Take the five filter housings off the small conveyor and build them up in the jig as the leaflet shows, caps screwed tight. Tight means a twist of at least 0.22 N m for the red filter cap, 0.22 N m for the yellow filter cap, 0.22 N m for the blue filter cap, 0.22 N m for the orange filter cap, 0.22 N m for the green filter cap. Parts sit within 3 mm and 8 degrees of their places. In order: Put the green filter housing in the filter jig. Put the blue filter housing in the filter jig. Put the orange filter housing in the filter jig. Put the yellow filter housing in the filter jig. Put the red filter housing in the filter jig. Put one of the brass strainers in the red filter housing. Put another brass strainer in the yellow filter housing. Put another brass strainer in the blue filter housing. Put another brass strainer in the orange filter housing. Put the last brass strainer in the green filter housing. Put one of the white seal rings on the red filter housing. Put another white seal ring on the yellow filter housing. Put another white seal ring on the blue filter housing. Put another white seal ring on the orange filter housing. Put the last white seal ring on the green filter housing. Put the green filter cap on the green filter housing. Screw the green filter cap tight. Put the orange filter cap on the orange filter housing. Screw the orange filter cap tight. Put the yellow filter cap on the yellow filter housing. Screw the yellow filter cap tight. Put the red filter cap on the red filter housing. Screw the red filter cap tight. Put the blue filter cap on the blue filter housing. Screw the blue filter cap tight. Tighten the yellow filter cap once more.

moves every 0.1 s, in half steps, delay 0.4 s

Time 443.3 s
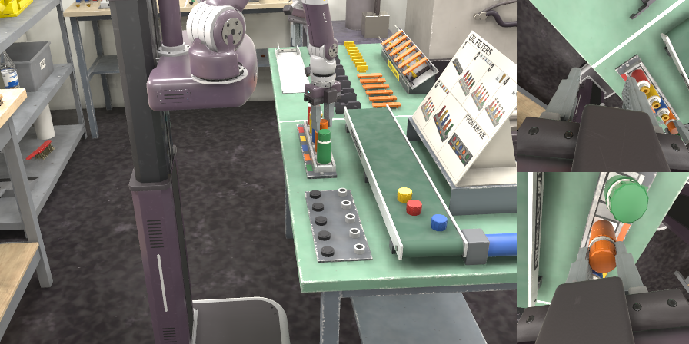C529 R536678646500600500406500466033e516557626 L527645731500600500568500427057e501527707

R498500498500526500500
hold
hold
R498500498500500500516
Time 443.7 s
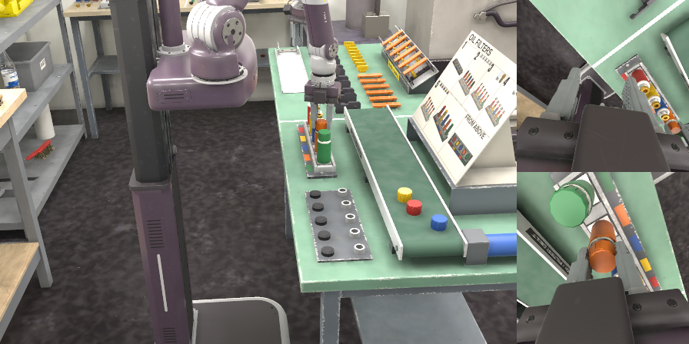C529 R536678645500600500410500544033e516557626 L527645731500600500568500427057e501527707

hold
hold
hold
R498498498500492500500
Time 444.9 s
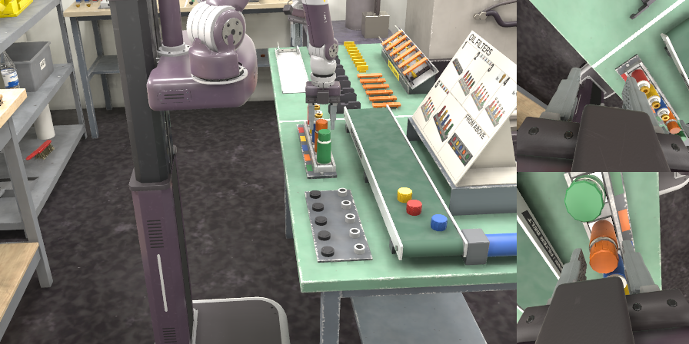C529 R536678645500600500403500474049e516557626 L527645731500600500568500427057e501527707

R498498498500384500500
R498498498500384502500
R498498498502384502500
R498498498502384500500
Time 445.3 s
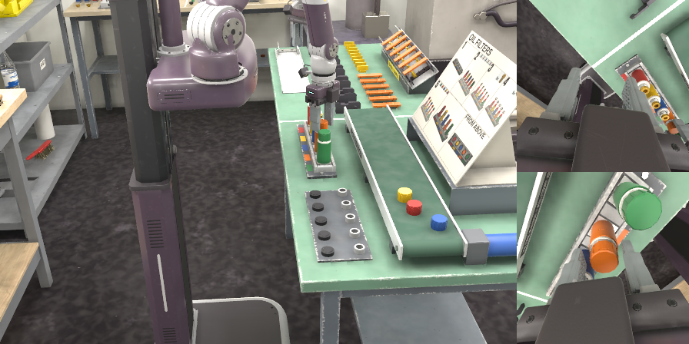C529 R536678646500600500447500415049e516557626 L527645731500600500568500427057e501527707

R498500498502382500500
R496500497500382500500
R498498498500384500500
R498498498500384500500
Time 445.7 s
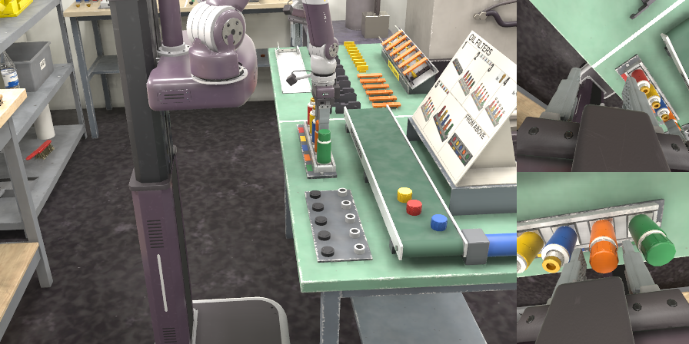C529 R536678645500600500529500404049e516557626 L527645731500600500568500427057e501527707

R498498498500384500500
R498498498502384500500
R498498498502384502500
R498498498500382500500
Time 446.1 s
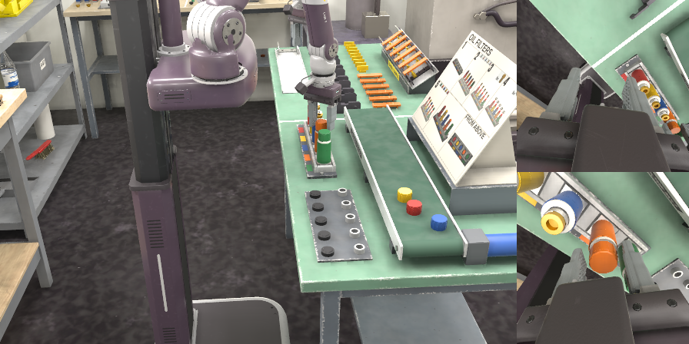C529 R536678645500600500591500459049e516557626 L527645731500600500568500427057e501527707

R498498498500382500500
R498498498502392500460
R498500498502432500460
R498500498500474500460
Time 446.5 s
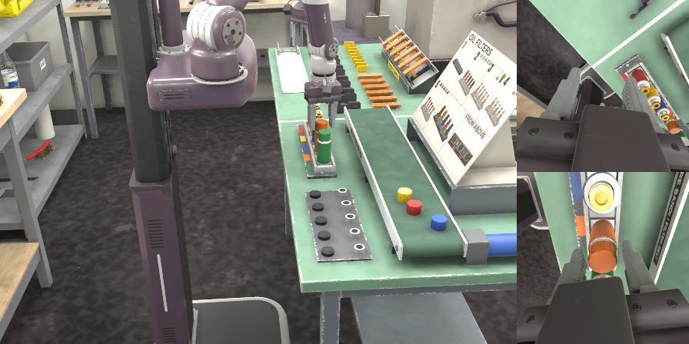C529 R536678645499600500591500542049e516557626 L527645731500600500568500427057e501527707

R498500498500496500490
R498500498500508500490
R498500498500548500490
R498500498498592500500
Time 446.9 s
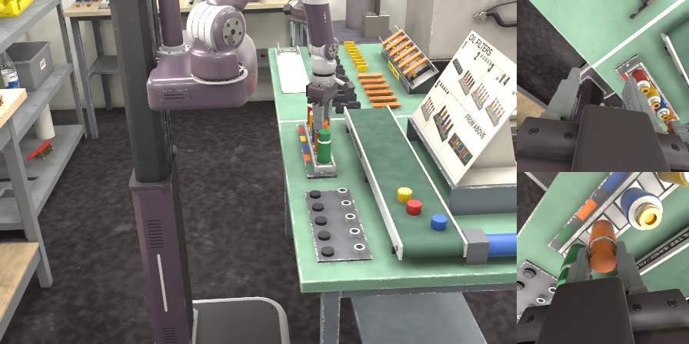C529 R536678645500600500548500587033e516557626 L527645731500600500568500427057e501527707

R498500498498612500500
R498500498498616500500
R498502498498618500500
R498502498498618500500
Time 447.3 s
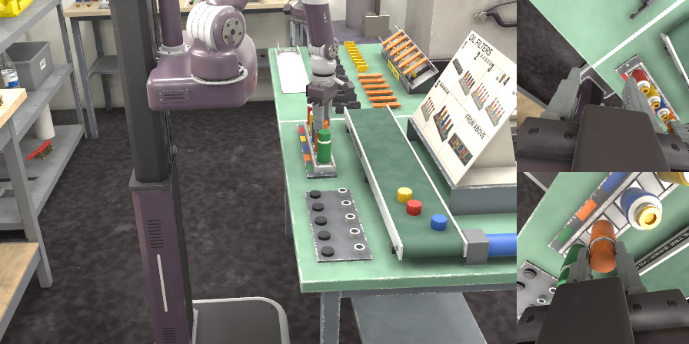C529 R536678645500600500574500567033e517557626 L527645731500600500568500427057e501527707

R498502498498616498500
R498502498500616500500
R500502498500616500500
R500502498500618500500
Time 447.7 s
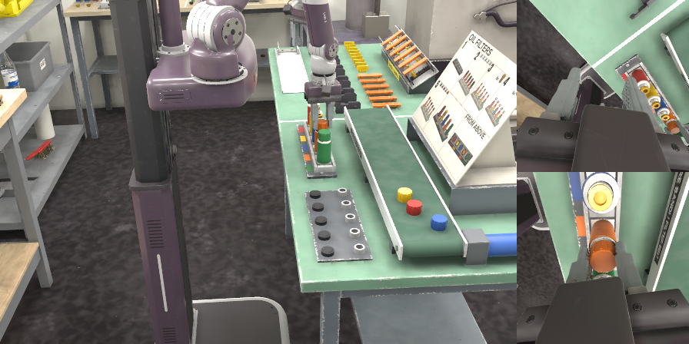C529 R536678645500600500600500498033e516557626 L527645731500600500568500427057e501527707

R500502498498618498500
R500502498498618498500
R500502498498616498500
R500502498500616498500
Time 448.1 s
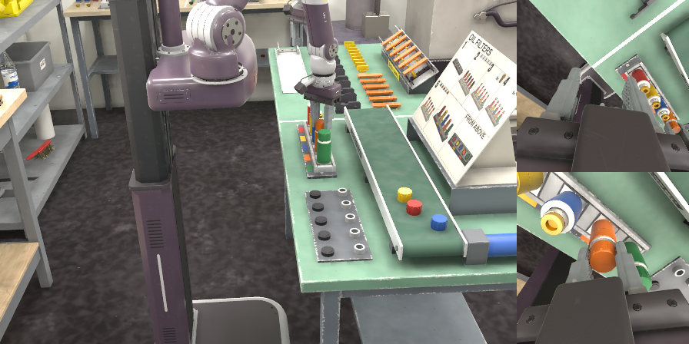C529 R536678645500600500565500424033e517557626 L527645731500600500568500427057e502527707

R500502498498616498500
R500502498498618500500
R498502498498618500500
R499502496500618498500
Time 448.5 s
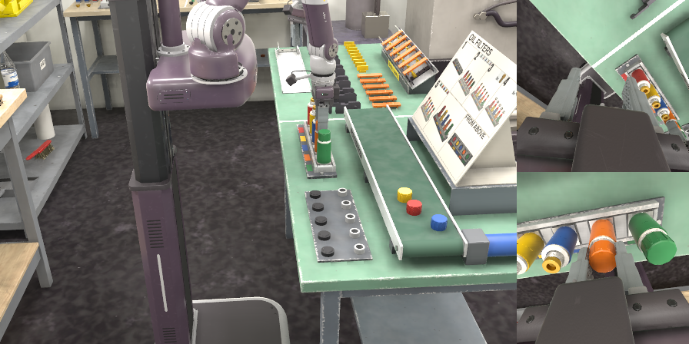C529 R536678646500600500474500403033e516557626 L527645731500600500568500427057e502527707

R499502496498616498500
R498502498498616500500
R498502498498618500500
R498502498500610500500
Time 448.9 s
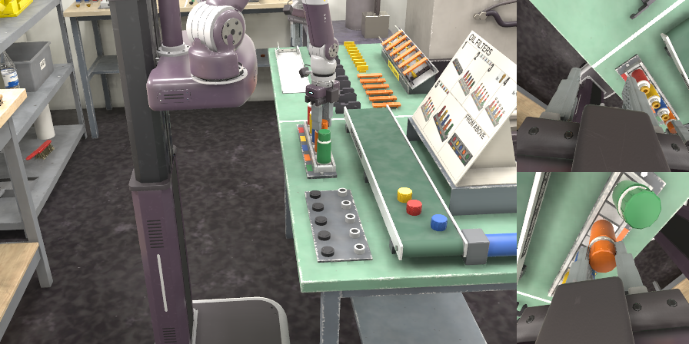C529 R536678646500600500415500447033e516557626 L527645731500600500568500427057e502527707

R498502498500570500500
hold
hold
hold
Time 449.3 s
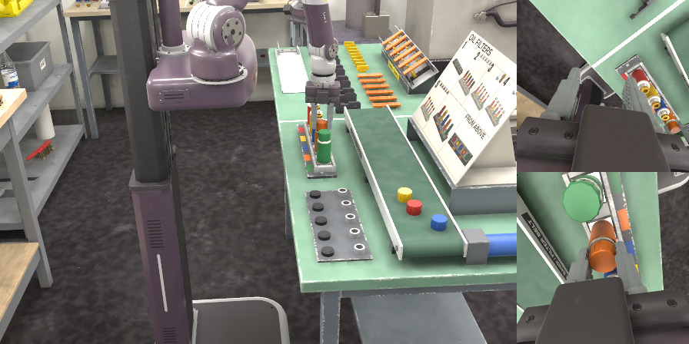C529 R536678645500600500404500529033e517557626 L527645731500600500568500427057e502527707

R498502498500500500516
hold
hold
hold
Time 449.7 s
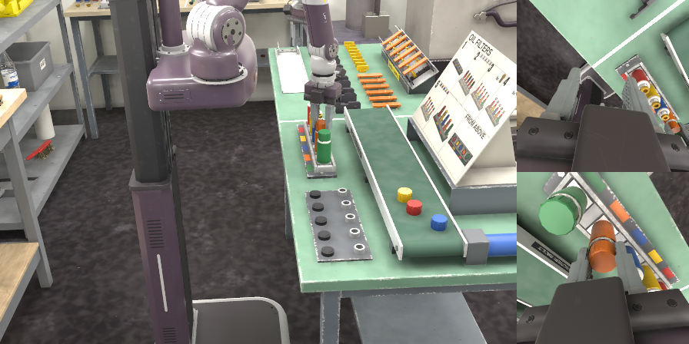C529 R536678645500600500412500548033e517557626 L527645731500600500568500427057e502527707

R498498498500474500500
R498496498500428500500
R498496498502394500500
R498498498502384500500
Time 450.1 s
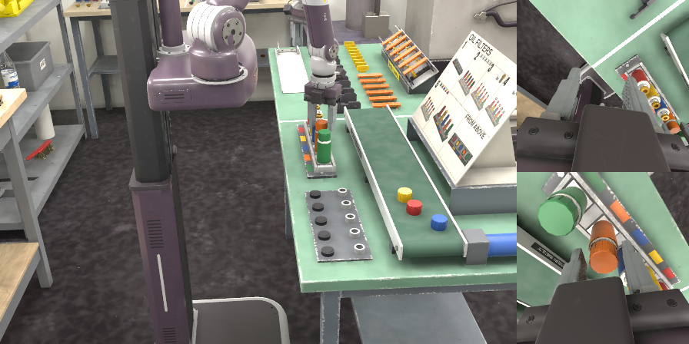C529 R536679646500600500413500549049e517557626 L527645731500600500568500427057e501527707

R498498498502384500500
R498498498500384500500
R498498498500384500500
R498498498500382502500
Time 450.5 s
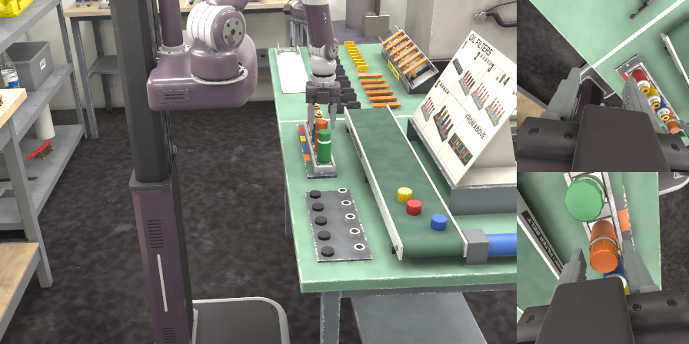C529 R536679645500600500401500485049e517557626 L527645731500600500568500427057e501527707

R498498498502382502500
R498498498502384500500
R498498498502384500500
R498498498500384500500
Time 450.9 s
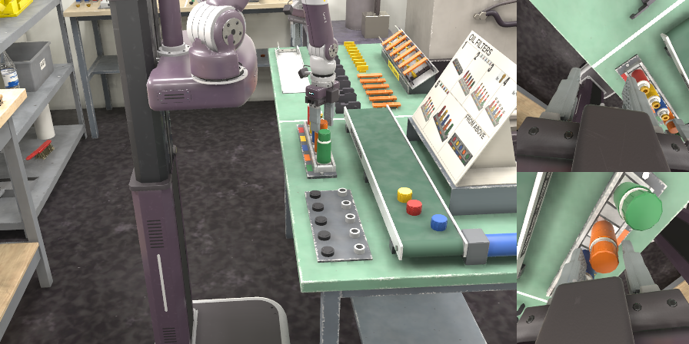C529 R536678645500600500447500415049e516557626 L527645731500600500568500427057e501527707

R498500498500384500500
R498500498500382502500
R498498498500382502500
R498498498502384500500
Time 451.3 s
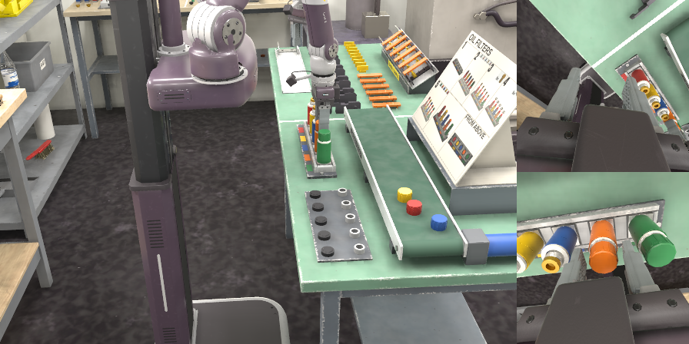C529 R536678645500600500529500404049e516557626 L527645731500600500568500427057e501527707

R498498498502384500500
R498498498500384500500
R498498498500384500500
R496498499502384500500
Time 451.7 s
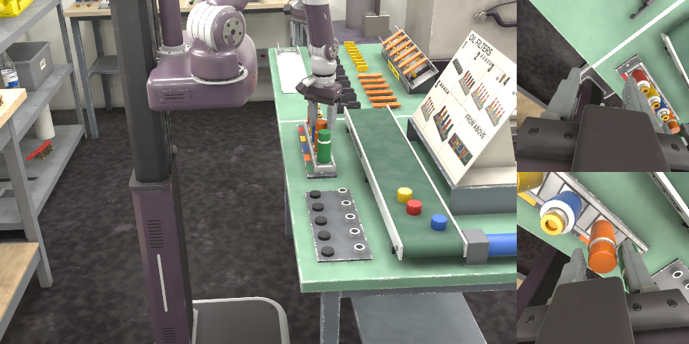C529 R536678645500600500591500459049e517557626 L527645731500600500568500427057e501527707

R498500498502384500500
R498500498500382500500
R498498498500408500460
R498498498500454500460
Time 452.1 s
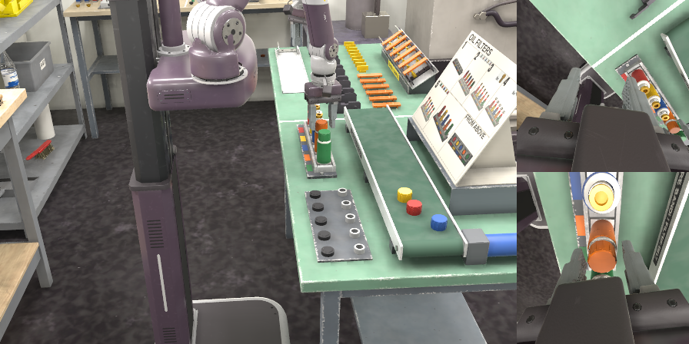C529 R536678646500600500591500542049e516557626 L527645731500600500568500427057e501527707

R498498498500488500467
hold
R498498498500528500500
R498498498500572500500
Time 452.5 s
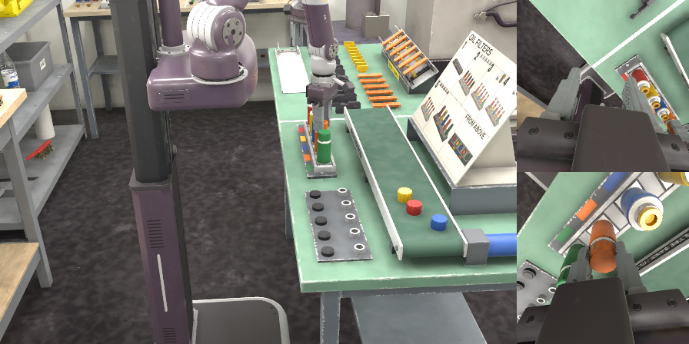C529 R536678645500600500548500588033e516557626 L527645731500600500568500427057e501527707

R498500498500604498500
R498500498498616498500
R500500498498616500500
R500500498500616500500
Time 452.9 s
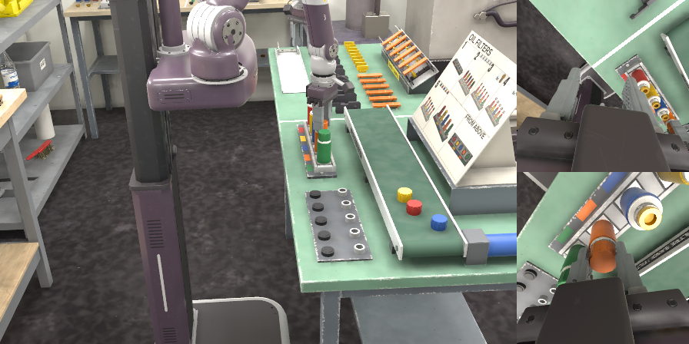C529 R536678645500600500567500574033e517557626 L527645731500600500568500427057e501527707

R500500498500618498500
R500500498498618498500
R500500498498616498500
R500500498500616498500
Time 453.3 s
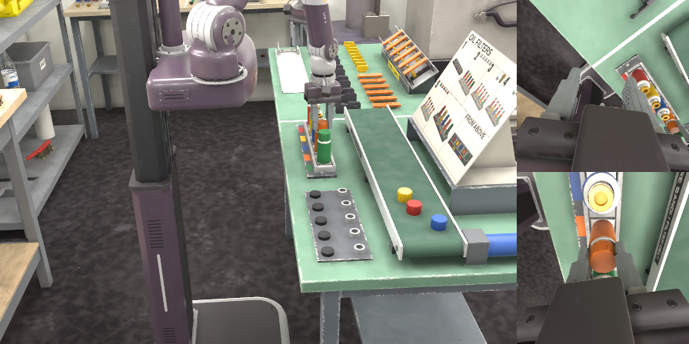C529 R536678645500600500600500499033e517557626 L527645731500600500568500427057e501527707

R500500498500616498500
R500500498500618498500
R500500498498618498500
R500500498498616498500
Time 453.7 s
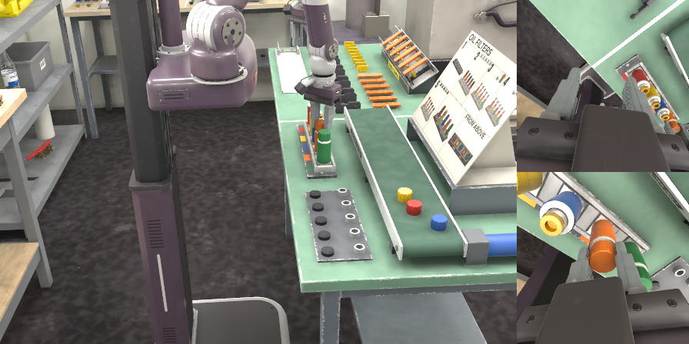C529 R536679645500600500565500424033e517557626 L527645731500600500568500427057e502527707

R498500498498616498500
R498502498500618498500
R498502498500618498500
R498500498500616500500
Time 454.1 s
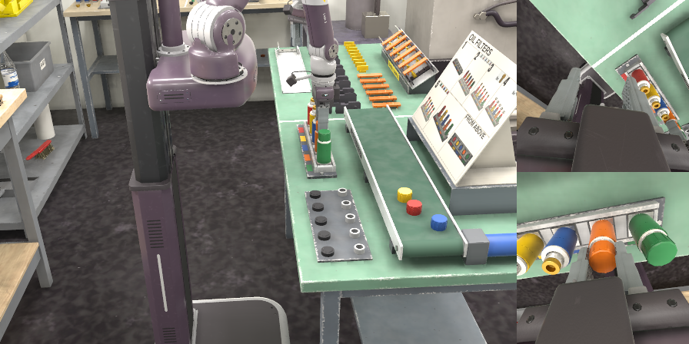C529 R536679646500600500474500403033e517557626 L527645731500600500568500427057e502527707

R498500498498616500500
R498500498498618500500
R498500498498618498500
R498500498500618498500
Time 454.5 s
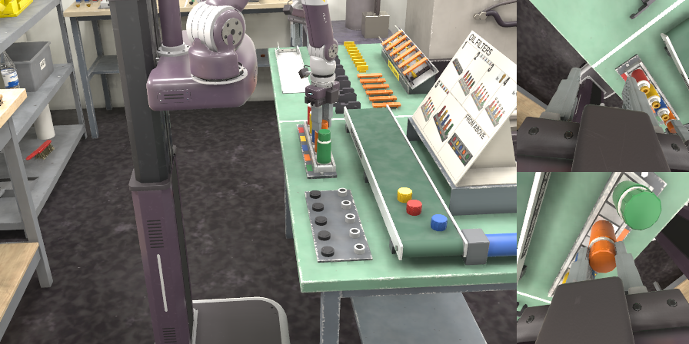C529 R536679645500600500415500447033e516557626 L527645731500600500568500427057e502527707

R500500498500594498500
R500500498500548500500
hold
hold
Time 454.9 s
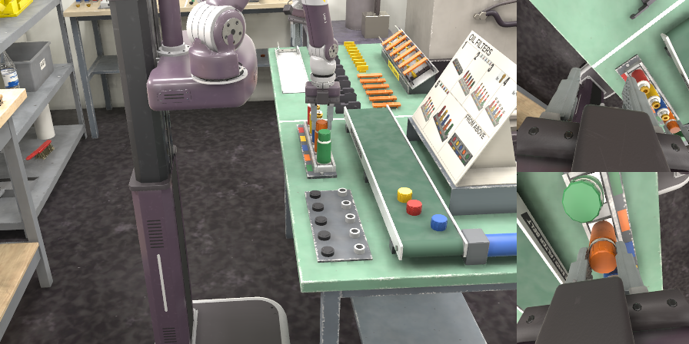C529 R536679645500600500407500537034e516557626 L527645731500600500568500427057e501527707

R500500498500502500516
hold
hold
hold
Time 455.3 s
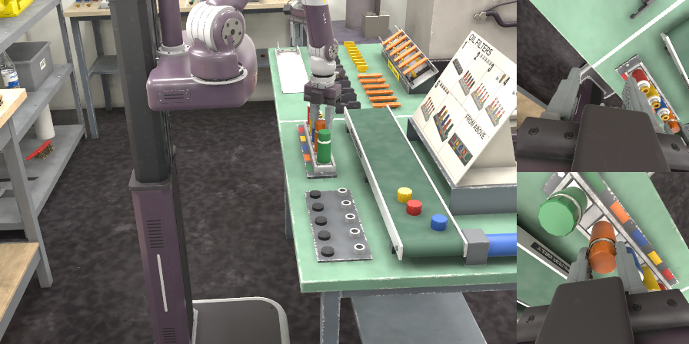C529 R536679645500600500412500547033e517558626 L527645731500600500568500427057e502527707

R496494497
R496474497
R499452496500498500500
R508438483500492498500
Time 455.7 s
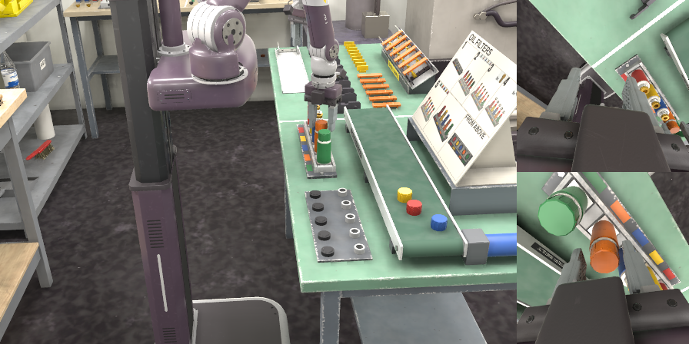C529 R536679645499600500412500548049e517558626 L527645731500600500568500427057e501527707

R517440464500482500500
R531462434500466502500
R547486407500452502500
R555504390500444500500
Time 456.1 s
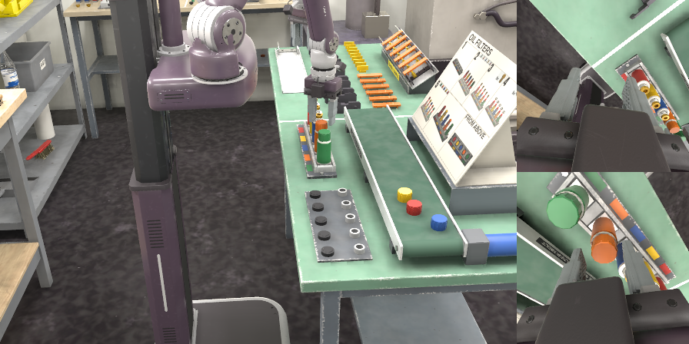C529 R537671644500600500411500546049e515551623 L527645731500600500568500427057e501527707

R560510385500440500500
R560514383500440500500
R558516383500440500500
R558518383500438498500
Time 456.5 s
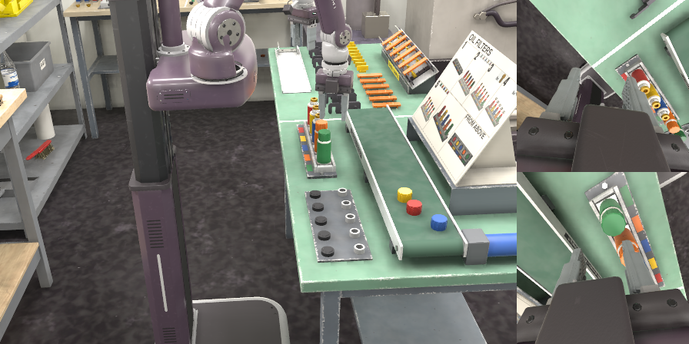C529 R546666627500600500401500517049e521546611 L527645731500600500568500427057e501527707

R560520383498436498500
R561520381498436498500
R561520381498434498500
R560520383500432498500
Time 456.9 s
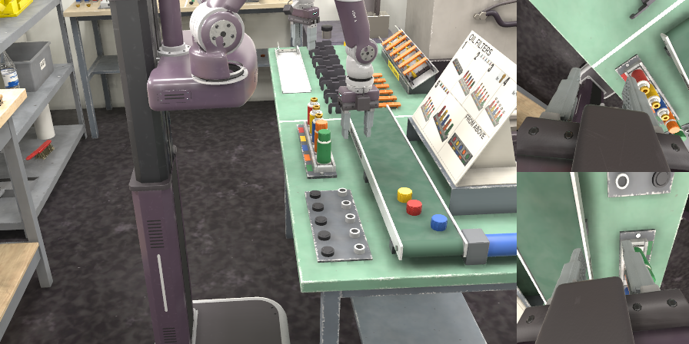C529 R559670603499600501404500473049e530549594 L527645731500600500568500427057e501527707

R558518387500434500500
R547516403498442498500
R536512426498454498500
R520506458498474498500
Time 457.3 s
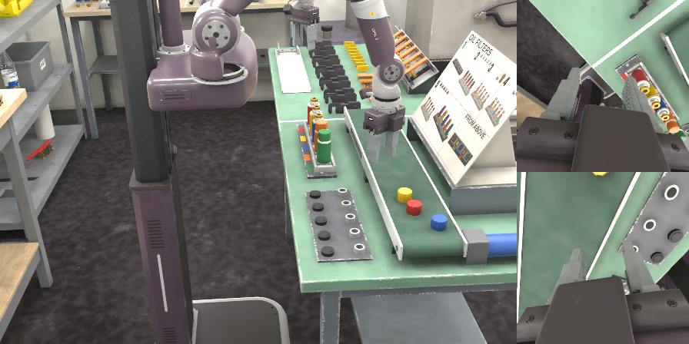C529 R573674575499600501431501427049e537556578 L527645731500600500568500427057e501527707

hold
hold
R498498500
R498502498
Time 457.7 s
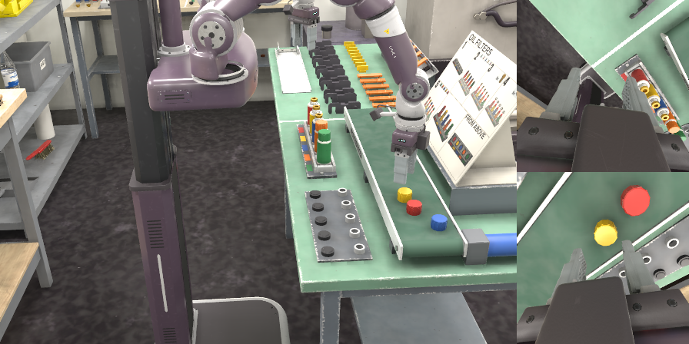C529 R580677562500600501453501412049e539562568 L527645731500600500568500427057e501527707

R498516498
R498532498
R498544498
R496548497
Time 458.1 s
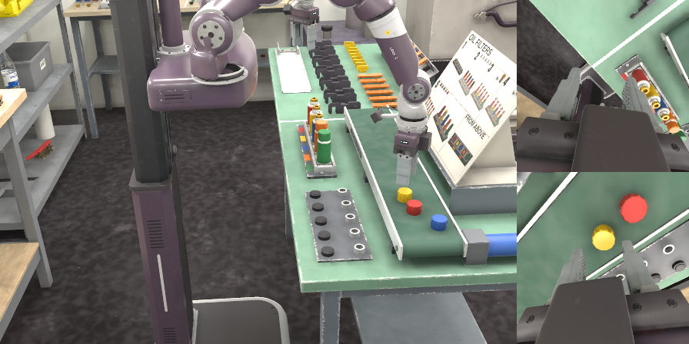C529 R579677562500600500453500412049e540563568 L527645731500600500568500427057e501527707

R498540498
R498526500
R498512500
hold
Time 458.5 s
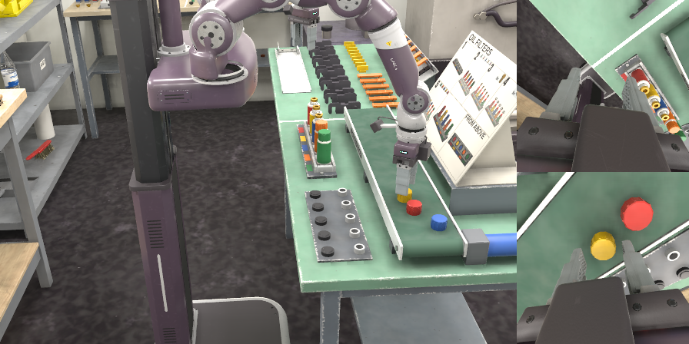C529 R579685562500600500453500412049e541570568 L527645731500600500568500427057e501527707

hold
R498498500500500500460
R498498500500500500460
R498498500500500500460
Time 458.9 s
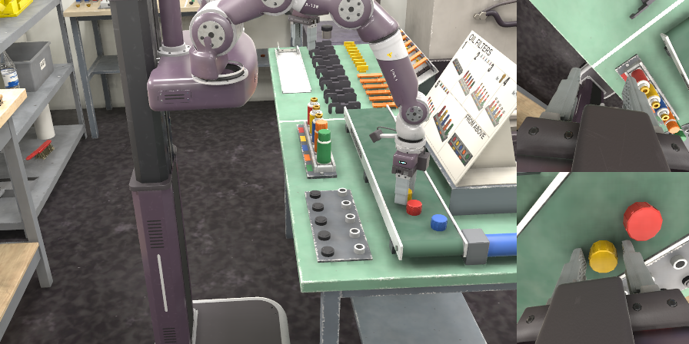C529 R579689562500600500453500412049e542573568 L527645731500600500568500427057e501527707

R498498500500500500490
R498494498500500500490
R498480498500500500490
R498460500
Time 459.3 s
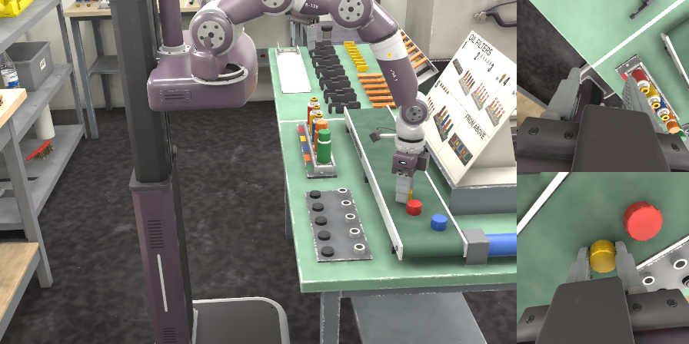C529 R579689562500600500453500412033e542573568 L527645731500600500568500427057e501527707

R498442500
R498432500
R498436500
R498450500
R498472500
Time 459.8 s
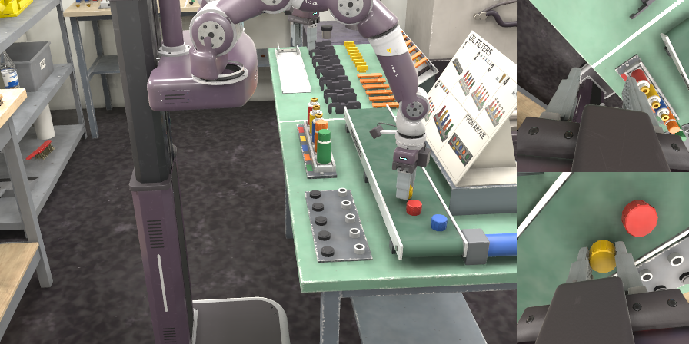C529 R580684562500600500453500412033e541567568 L527645731500600500568500427057e501527707

hold
hold
hold
R489496519500478500500
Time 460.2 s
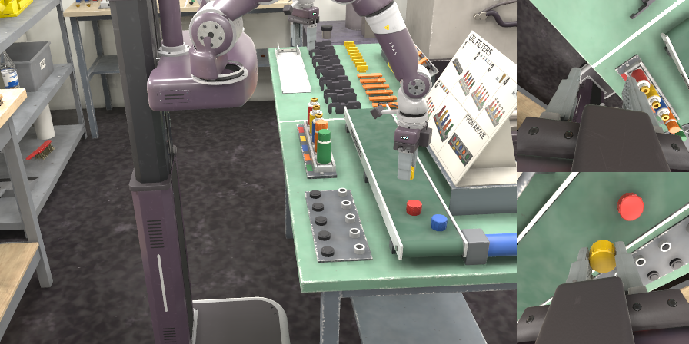C529 R579672562500600500453500412033e538559568 L527645731500600500568500427057e501527707

R480494544500452500500
R469492568500428500500
R462490586502410500500
R461490596502398500500
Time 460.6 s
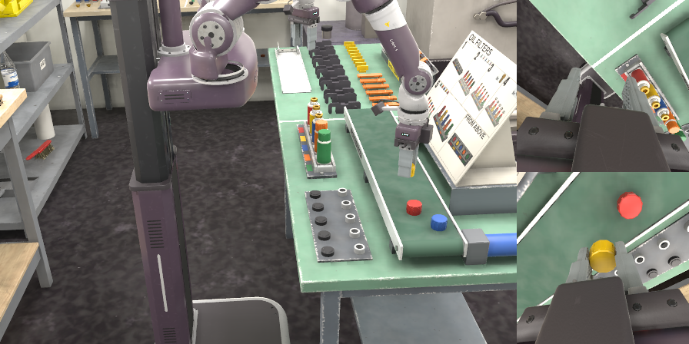C529 R579672564500600500458500409033e538558569 L527645731500600500568500427057e501527707

R459490597502392500500
R457490597502390500500
R456490599502390502500
R458490599502390502500
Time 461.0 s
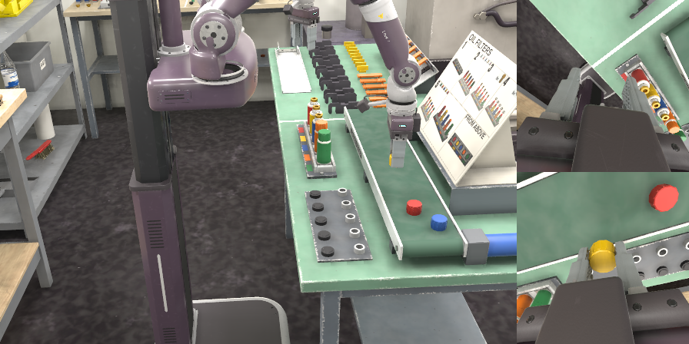C529 R573670578500600500510499400033e535553580 L527645731500600500568500427057e501527707

R458490599502388500500
R458492599504386501500
R459492597502388502500
R459490597502388502500
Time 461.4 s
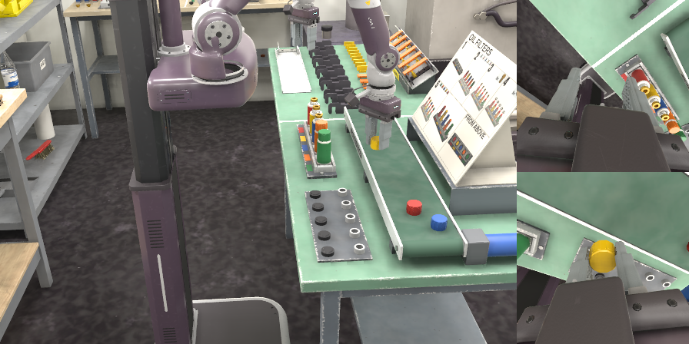C529 R565668599500600499578499438033e531550594 L527645731500600500568500427057e501527707

R460490600502388500500
R460490600504388501500
R458490599504388503500
R458490599502390502500
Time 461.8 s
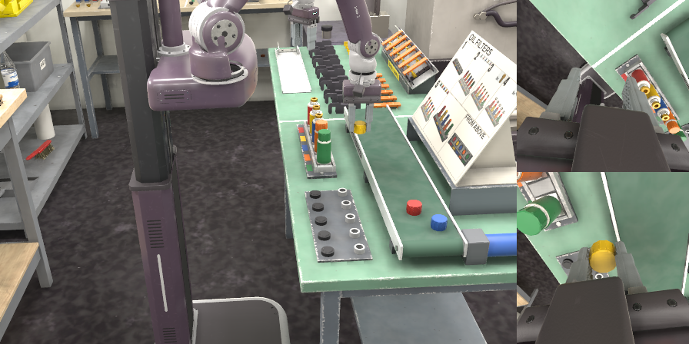C529 R557667621500600499599500515033e525549608 L527645731500600500568500427057e501527707

R458490599502392502500
R460490600504392501500
R461492598504394501500
R461490596502398500500
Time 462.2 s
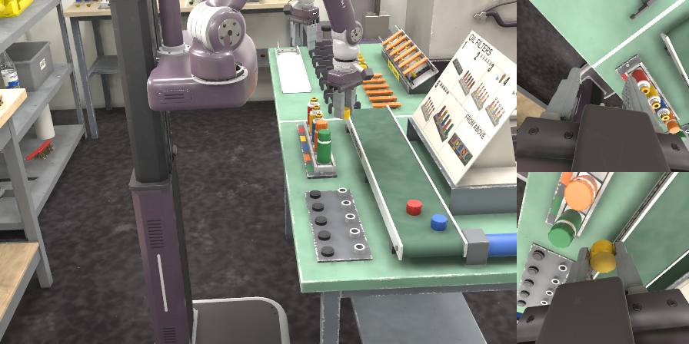C529 R547665645500600499548501588033e518549620 L527645731500600500568500427057e501527707

R461490592502404502500
R467492576502420502500
R476494557502440500500
R486496530502466500500
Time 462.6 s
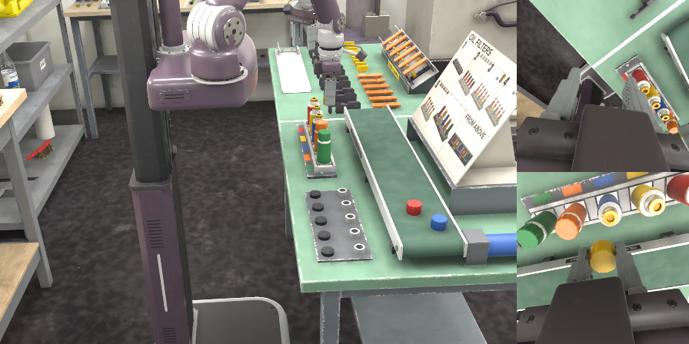C529 R540663663500600499482501598033e511552631 L527645731500600500568500427057e501527707

R495498509
hold
hold
R498510498
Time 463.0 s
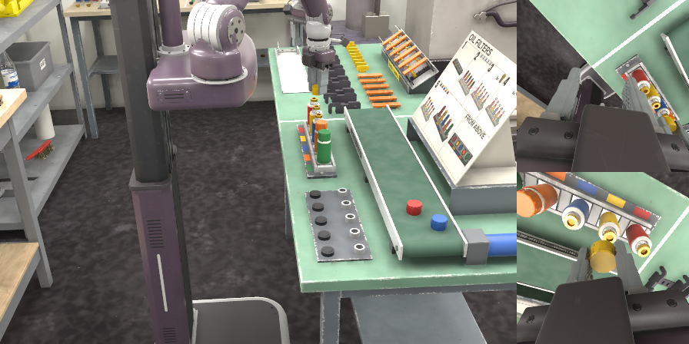C529 R534662678500600499434501575033e507556637 L527645731500600500568500427057e501527707

R498524498
R498542498
R499552496
R499550496
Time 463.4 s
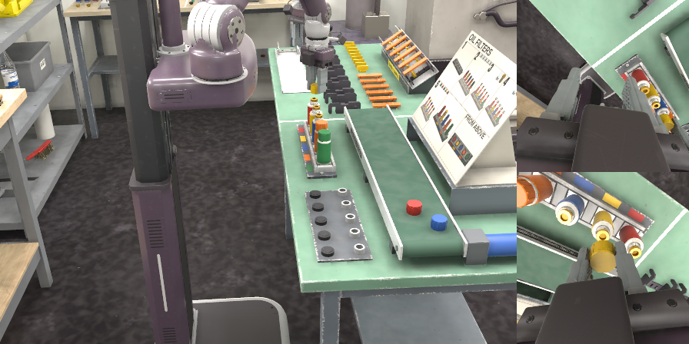C529 R534662678500600500434500575033e507556637 L527645731500600500568500427057e501527707

R498540498
R498528498
R498518498502508498500
R498508498502548498500
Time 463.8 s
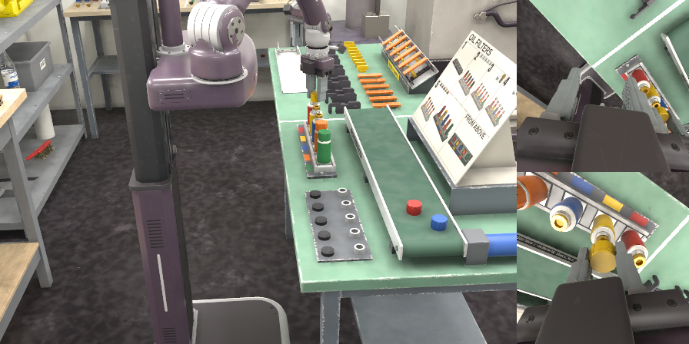C529 R534672678500600499434500575033e509564640 L527645731500600500568500427057e501527707

R498504498500594500500
R498504498498616500500
R498504498498622500500
R498504498500622500500
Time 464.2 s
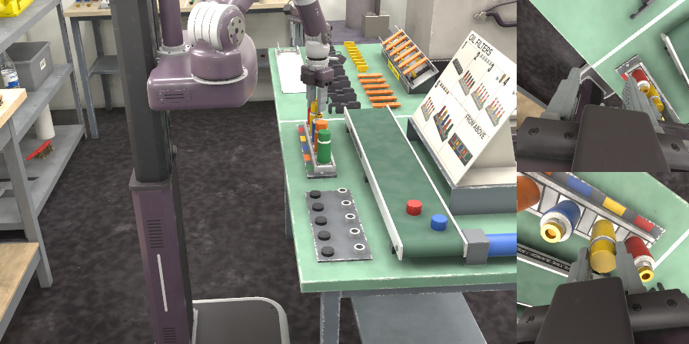C529 R534677678500600500445500583033e510567640 L527645731500600500568500427057e501527707

R498504498500622500500
R498504498498622500500
R500504498498622500500
R500504498498620500500
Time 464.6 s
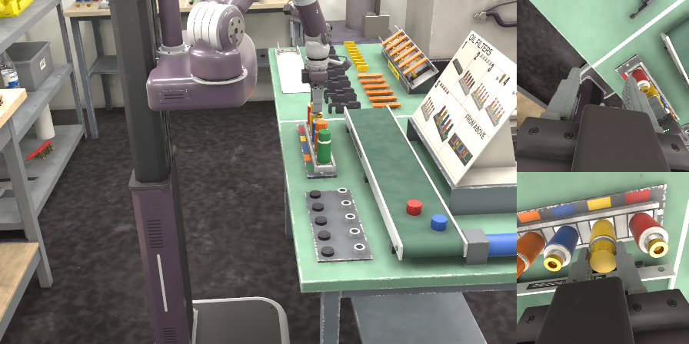C529 R534677678500600500517500599033e510567640 L527645731500600500568500427057e502527707

R500504498498620498500
R498504498498622498500
R500504498500622498500
R501504496500622500500
